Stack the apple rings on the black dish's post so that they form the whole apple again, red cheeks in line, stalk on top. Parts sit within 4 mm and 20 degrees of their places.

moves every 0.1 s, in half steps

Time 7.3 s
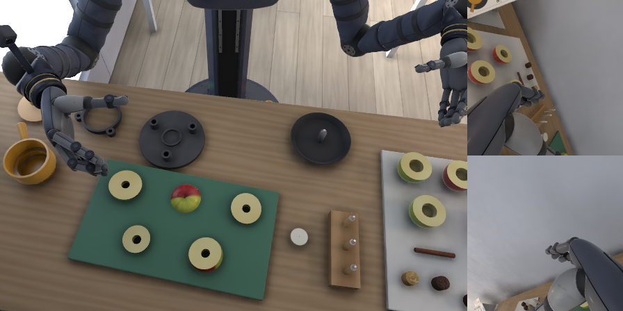C563 R452625323599499484484499401096t515488623i521606624m504606625r487607622l472604602e403681413 L600638354422501438442461572096t515512623i521394624m504394625r487393622l472396602e592693441

hold
Rm500498500
Ri498500500m500481499r500489501l500498501
Ri496500500m500456485r500458494l502476507
Ri495500500m502446462r502437467l506446496
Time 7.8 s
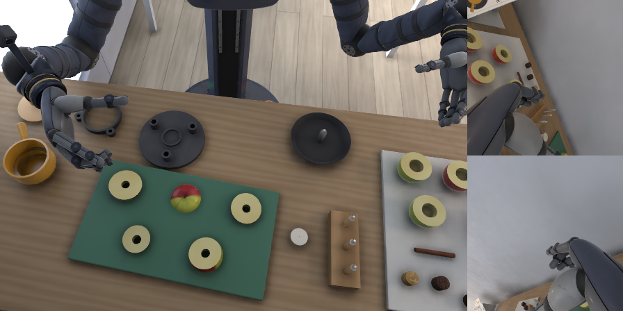C563 R452625323599499484484499401085t515488623i518605624m504570616r487575619l473588608e403681413 L600638354422501438442461572096t515512623i521394624m504394625r487393622l472396602e592693441

Rm502461457r503451448l507440468
Ri498500500m502484470l505463455
Rl501490466
Rm500499494
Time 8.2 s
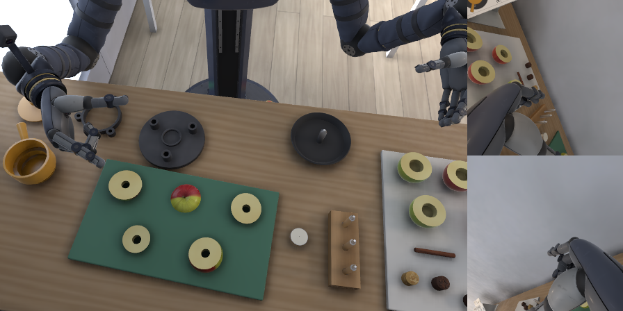C563 R452625323599499483483499401072t515488623i515605624m506544578r490539571l479538564e403681413 L600638354422501438442461572096t515512623i521394624m504394625r487393622l472396602e592693441

Rm500500496r500500498l500502495
R500494500r500501496l501501497 L500494500
R500482500r500501496e500482500 L500482500e500482500
R500466500r500500498l500500499e500466502 L500466500e498466502
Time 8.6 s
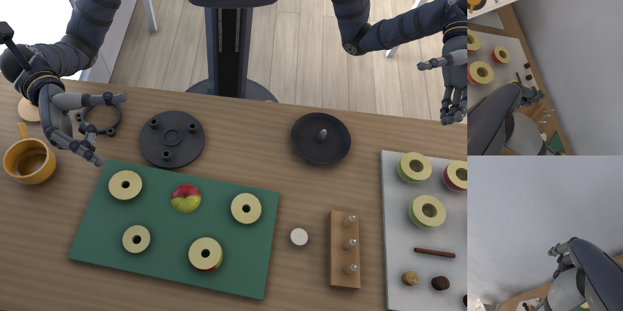C563 R452622322599499483483499401072t515488623i515606624m506544575r490540567l479539560e403680413 L600635354422501438442461572096t515512623i521394624m504394625r487393622l472396602e592691441

R500454502r500500499e500456500 L500454502e502456500
R500448502e497454495 L500448502e507454495
R500452500e499456496 L500452500e505456497
R500460498e500460500 L500460498e500460500
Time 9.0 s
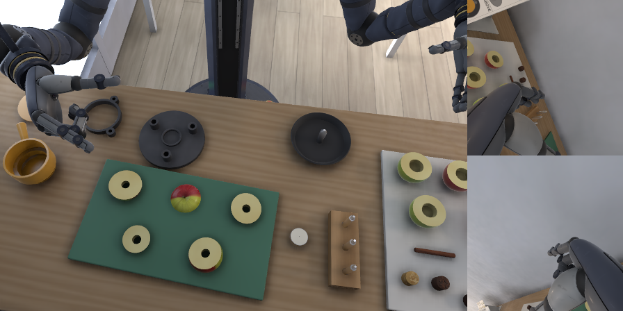C563 R452611323599499484484499401072t515488623i515606624m506544575r490540566l479539560e402669412 L600625354422501438442461572096t515512623i521394624m504394625r487393622l472396602e593681440

R500462500e502462502 L500462500e498460502
R500466502e501462504 L500464502e495462503
R500476502e503470507 L500476502e491468507
R500490500
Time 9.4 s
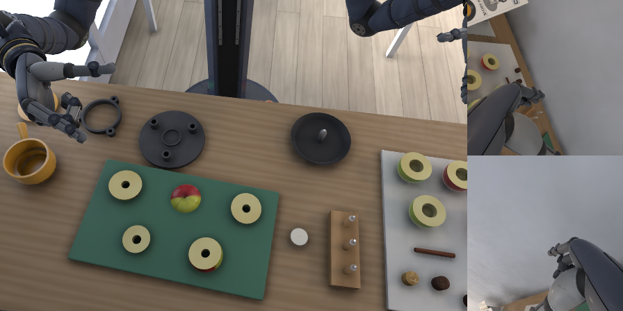C563 R452605323599500484484499401072t515488623i515606624m506544575r490540566l479539560e403661413 L600618354422501438442461572096t515512623i521394624m504394625r487393622l472396602e592673441

hold
L500500498
hold
hold
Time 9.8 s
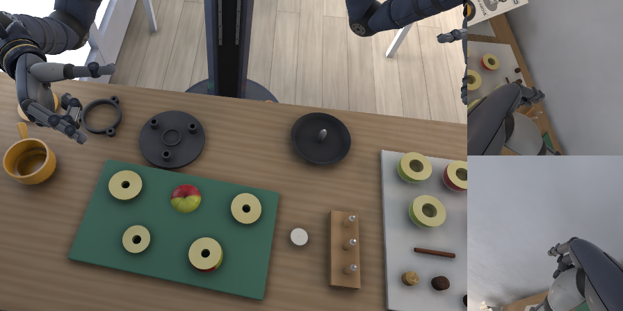C563 R452605322599499484484499401072t515488623i515606624m506544575r490540566l479539560e403661413 L600619354422501438442461572096t515512623i521394624m504394625r487393622l472396602e592673441

hold
R502496500500500498500
R506492501501496494500
R512488502504494488500e499496496
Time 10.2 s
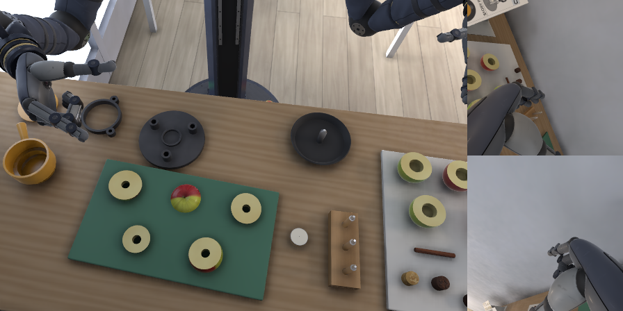C563 R453603323599496485485500401072t515488623i515606624m506544575r490540566l479539560e403661413 L600618354422501438442461572096t515512623i521394624m504394625r487393622l472396602e592673441

R516482500505492481500e494494497
R518474503508488475500e497494493
R520470503510486471500e499494490
R522466501513484466500e500492488
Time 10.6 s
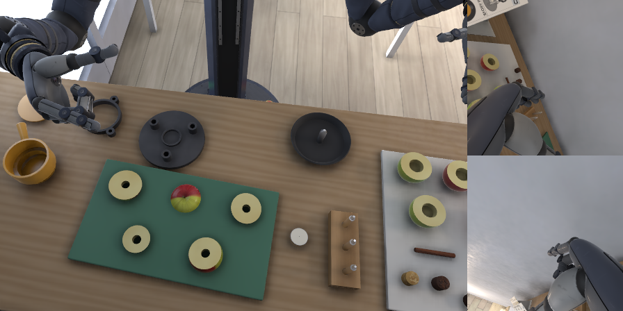C563 R457597324597477494496509401072t515488623i515606624m506544575r490540566l479539560e403660411 L600618354422501438442461572096t515512623i521394624m504394625r487393622l472396602e592673441

R522460499516482460500e498492486
R521458497521480455500e498490486
R517458494526476449500e498488484
R512456490530474446500e498486484
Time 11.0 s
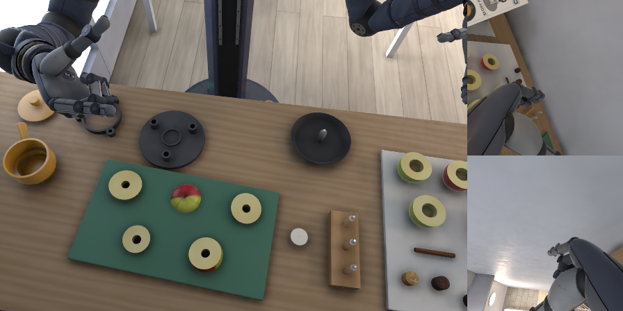C563 R461586323583444502519524405072t515488623i515606624m506544575r490540566l479539560e402658408 L600618354422501438442461572096t515512623i521394624m504394625r487393622l472396602e592673441

R509460483534474444500e499486482
R504464474541472441500e499484482
R499472464548472438500e497484481
R497484455554472437500e497482481
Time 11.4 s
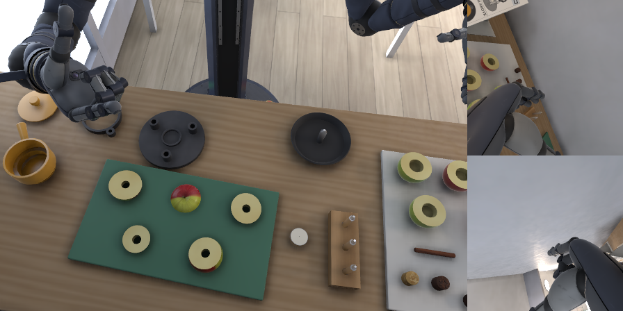C563 R461577316549413492552537423072t515488623i515606624m506544575r490540566l479539560e402654403 L600619354422501438442461572096t515512623i521394624m504394625r487393622l472396602e592673441

R494498445558470436500e497482479
R494512434564472435500e495480479
R493530426570474434500e495478479
R495548422574476434500e495476481
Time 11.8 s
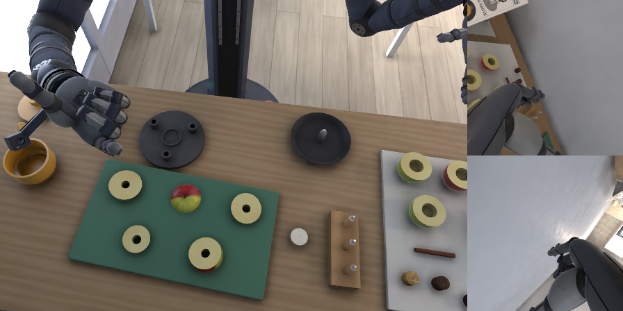C563 R458581299508413452584532456072t515488623i515606624m506544575r490540566l479539560e401650399 L600618354422501438442461572096t515512623i521394624m504394625r487393622l472396602e592673441

R500570421578478435500e495474481
R503590424582482435500e493474481
R506608432584486438500
R508624443588490440500
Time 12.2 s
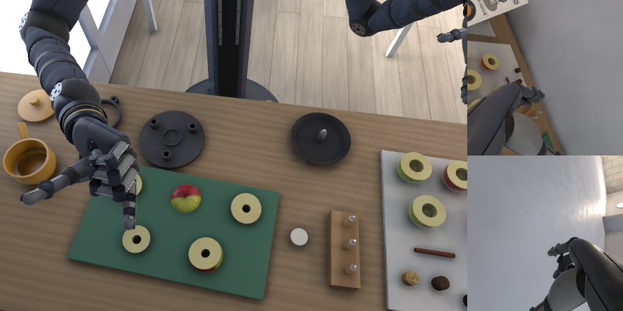C563 R457605281484461409598505480072t515488623i515606624m506544575r490540566l479539560e401645394 L600619354422501438442461572096t515512623i521394624m504394625r487393622l472396602e592673441

R508634457589496442500
R506636475587500444500
R504630488583504447500
R498616498576506449500e490470488
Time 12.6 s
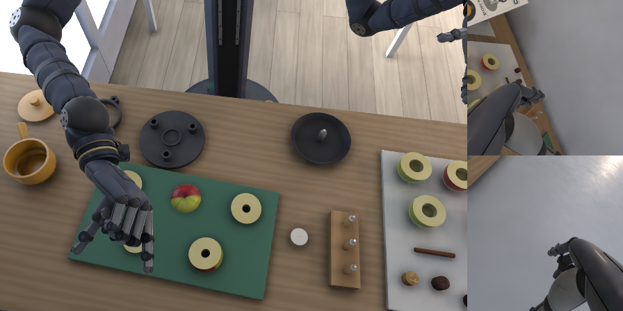C563 R458637275481532407594477473072t515488623i515606624m506544575r490540566l479539560e400639391 L600618354422501438442461572096t515512623i521394624m504394625r487393622l472396602e592673441

R495602507570508450500e487468490
R490592513566512451500e489472492
R489582519564516453500e491476493
R489572523561518454500e491476493
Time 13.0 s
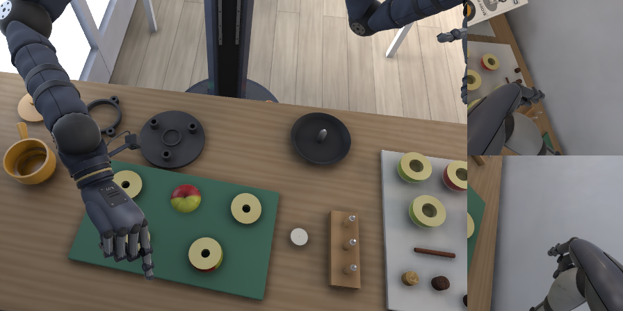C563 R456659280494577436578464449072t515488623i515606624m506544575r490540566l479539560e397633389 L600618354422501438442461572096t515512623i521394624m504394625r487393622l472396602e592673441

R490562525559520456500e491476493
R488552525554522460500e493478493
R488542525552522463500e495480493
R488534525548522465500e494482497
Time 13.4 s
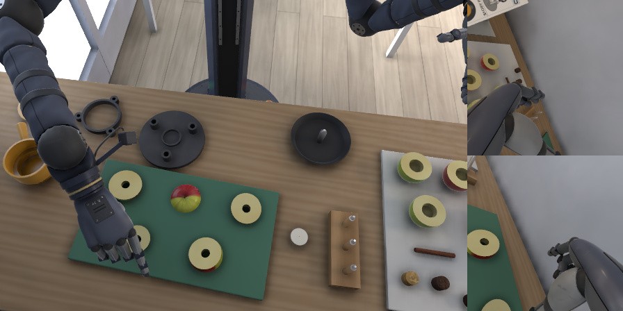C563 R455671286513595472556470423072t515488623i515606624m506544575r490540566l479539560e396629388 L600618354422501438442461572096t515512623i521394624m504394625r487393622l472396602e592673441

R488526525543522466500e492484497
R489520521541522470500e494484497
R489514517536520473500e496486497
R490508515532518476500e494484501
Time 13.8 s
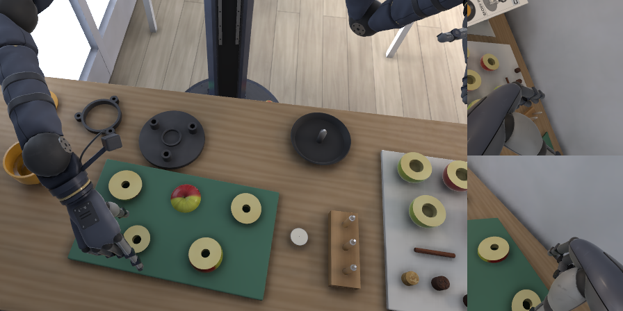C563 R453675292533594497537484408072t515488623i515606624m506544575r490540566l479539560e395625387 L600618354422501438442461572096t515512623i521394624m504394625r487393622l472396602e592673441

R490506513527516480500e494486501
R492504511523516481500e496492499
R495502507520514485500e498494500
R495500505516510488500e498494498
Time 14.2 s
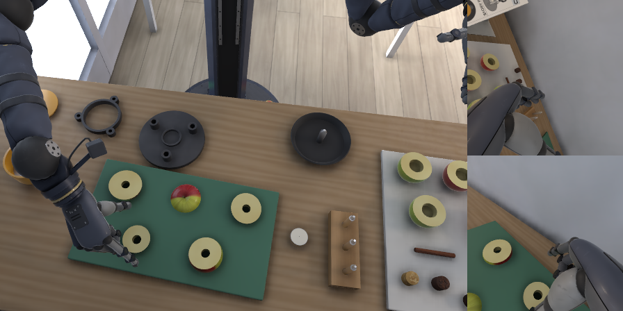C563 R452676294545589508525497403072t515488623i515606624m506544575r490540566l479539560e394623387 L600618354422501438442461572096t515512623i521394624m504394625r487393622l472396602e592673441

R495498503511506492500
R497500504507504495500
R500500502503502496500
hold
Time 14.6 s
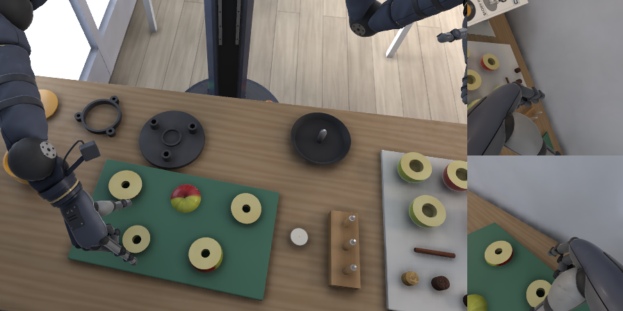C563 R451676295549586511522500402072t515488623i515606624m506544575r490540566l479539560e393623387 L600618354422501438442461572096t515512623i521394624m504394625r487393622l472396602e592673441

hold
R500528502t500503501i500497501
R498556502t500511502i500489502
R498564502t500511501i500489501
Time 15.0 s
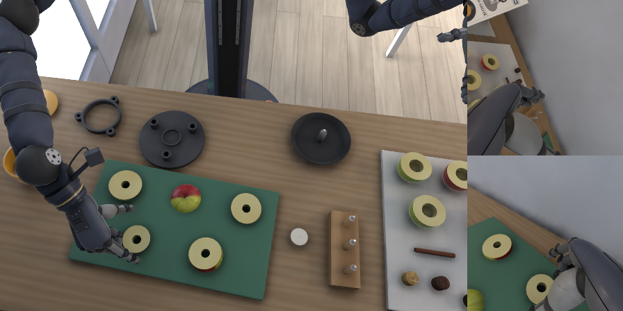C563 R451684295549586511522500402061t515495625i515597626m506544575r490540566l479539560e395626387 L600618354422501438442461572096t515512623i521394624m504394625r487393622l472396602e592673441

R496558499t500511500i500494500
R498542500t500502500i500496500e512514498
R498524500t500501500i500499500
R500510500t500507501i500490501m500500499r500500499l500500499
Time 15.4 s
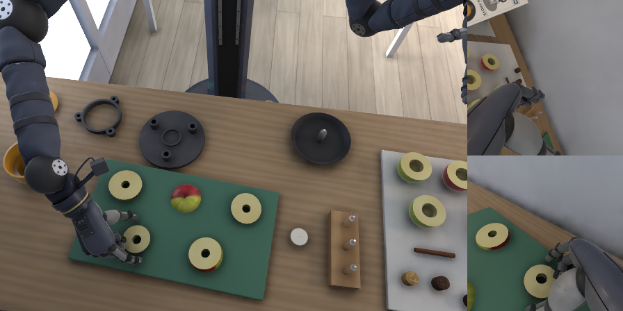C563 R451692295549586511522500402052t515501625i515592625m506544575r490540566l479539560e398630387 L600618354422501438442461572096t515512623i521394624m504394625r487393622l472396602e592673441

Rt500502500i500498500r499500500l501500500
Rt500507500i500492500r500500499l500500499
Rt501517499i501482499m500500497r500500497l500500498
Rt500502499i500499499m500500501r500500501l500500501
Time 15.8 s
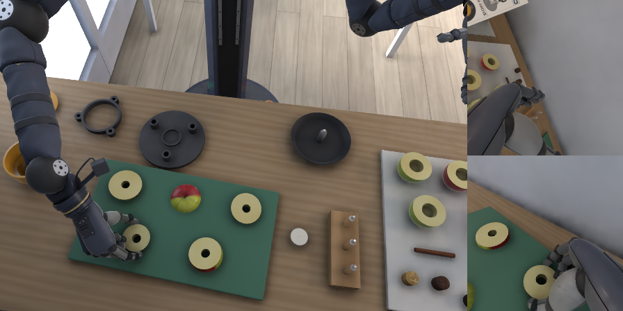C563 R451692295549586511522500402033t516513625i516578626m506544572r490540564l478539558e398630387 L600618354422501438442461572096t515512623i521394624m504394625r487393622l472396602e592673441

Rt499501500i499497500r500500501l500500501
R500500500t499499500i499496500m500500501
Rt500503500i500492500m500500497r500501498l501500498
Rr500500497
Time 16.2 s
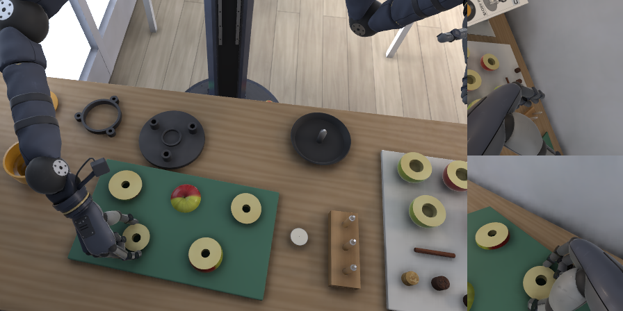C563 R451692295549586511522500402035t515510625i515577626m506544572r490540565l479539558e398630387 L600618354422501438442461572096t515512623i521394624m504394625r487393622l472396602e592673441

Rt500505499m500500497r500500497l501500497
Rm500500497r500500497
Rt500505500r500501498l500501498
Rt500505500i500494499
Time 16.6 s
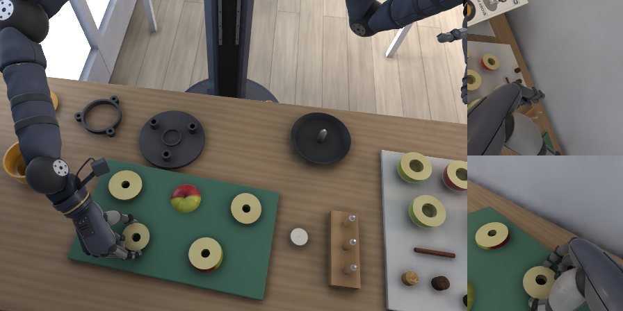C563 R451692295549586511522500402033t515512624i515577626m506544569r490541561l479540556e398630387 L600618354422501438442461572096t515512623i521394624m504394625r487393622l472396602e592673441

hold
hold
hold
hold
R500490500
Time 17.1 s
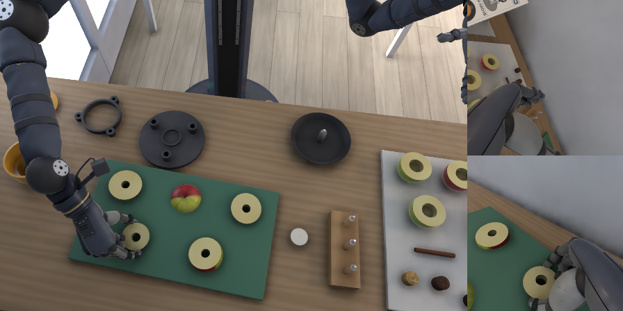C563 R451692295549586511522500402033t515512624i514576625m506544569r490541561l479540555e398630387 L600618354422501438442461572096t515512623i521394624m504394625r487393622l472396602e592673441

R500480500
R500468502
R502460502
R500464500
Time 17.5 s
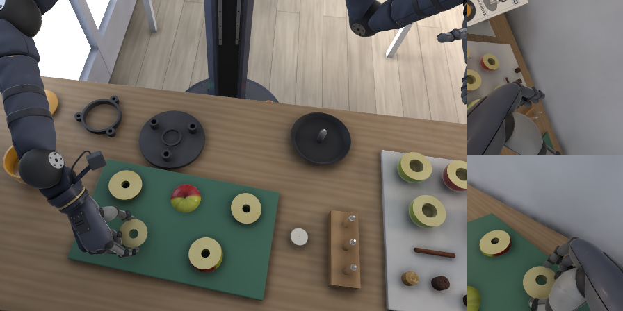C563 R451685295549586511522500402033t515512624i514576625m506544569r490541561l479540555e395627387 L600618354422501438442461572096t515512623i521394624m504394625r487393622l472396602e592673441

R500474500
R500486500
hold
hold
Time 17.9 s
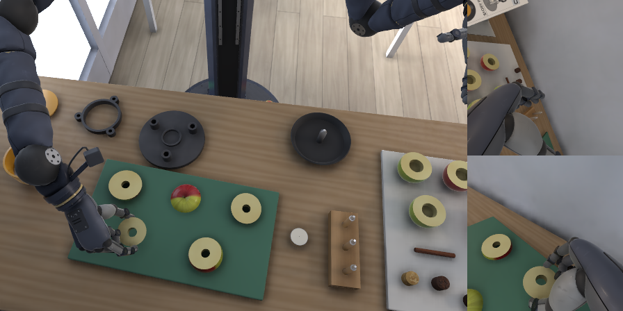C563 R451682295549586511522500402033t515512624i514576625m506544569r490541561l479540555e394626387 L600618354422501438442461572096t515512623i521394624m504394625r487393622l472396602e592673441

R522482515500506500500
R546466531500514500500
R561458537498516500500
R571462543498518500500
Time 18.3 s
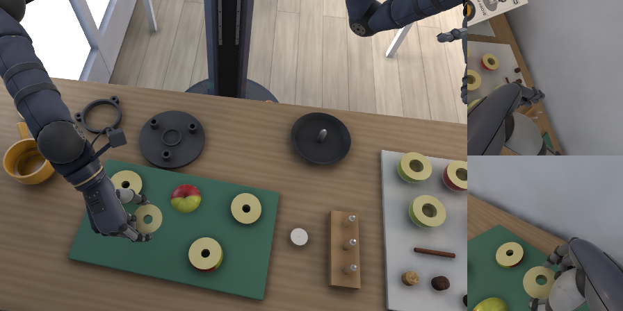C563 R461675302550587505512499401033t515512624i514576625m506544569r490541561l479540555e390621389 L599618354422501438442461572096t515512623i521394624m504394625r487393622l472396602e592673441

R578472548500520500500
R582480550500520500500
R587486555500522500500
R593490558500524498500
